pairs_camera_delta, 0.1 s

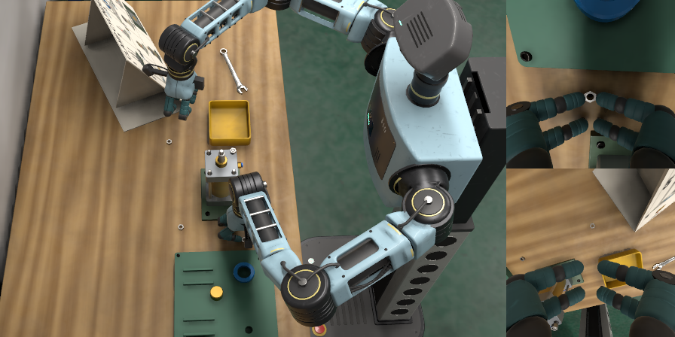R -169 -147 1595, -5 54 84, 24 -81 53, 14, tips 19 -15 109, 19 15 109, -19 15 109, -19 -15 109. L -24 164 1619, -4 54 84, -99 5 -9, 11, tips 19 13 109, 19 -14 108, -19 -10 109, -19 11 109. Base. Camera 1447, 5 -54 -84

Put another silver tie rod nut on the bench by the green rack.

R: position x=+48 y=+23 z=-35 rotation rx=-0.1 ry=+0.3 rz=-0.2 grip=+1 thumb thumb_x=+0 thumb_y=-1 thumb_z=+0 index index_x=+0 index_y=+0 index_z=+0 middle middle_x=+0 middle_y=+0 middle_z=+0 ring ring_x=+0 ring_y=+0 ring_z=+0 | L: position x=+2 y=-10 z=-16 rotation rx=+0.2 ry=+1.0 rz=+1.5 grip=+43 thumb thumb_x=+0 thumb_y=+23 thumb_z=+12 index index_x=+0 index_y=-26 index_z=+15 middle middle_x=+0 middle_y=-27 middle_z=+13 ring ring_x=+0 ring_y=+26 ring_z=+13 | base forward=+0 left=+0 turn_left=+0.0
